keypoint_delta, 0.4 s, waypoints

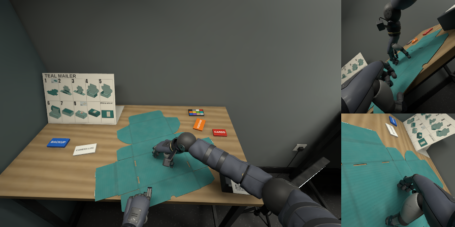R -34 645 424, 0 100 0, -81 0 59, 79, tips 15 0 124, 21 94 125, 4 94 125, -12 95 122, -27 92 108. L -84 641 233, 10 86 49, -16 50 -85, 23, tips 16 -21 106, 17 -73 107, 6 -44 74, -10 -40 66, -22 -39 60. Base. Camera 1522, 0 64 77, 100 0 0

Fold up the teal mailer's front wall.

R501512500503499497496500502t500500500m500502500r500500500l500503499 L500500500501498504500503496t500500500i499500500m500500500r500500500l500500500
